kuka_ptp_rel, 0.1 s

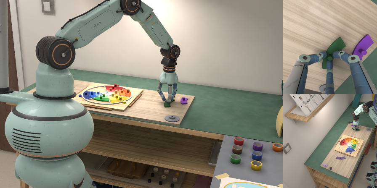R joints 34 51 82 7 40 55, 458 -332 32, 0 0 -100, -8 -100 0, 21, tips 0 -19 146, 16 9 147, -16 9 147. Torso joints 266. Base. Camera -1238 -747 734, 89 29 -36, 32 -95 2

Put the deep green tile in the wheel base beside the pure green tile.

GRIP(10.6)
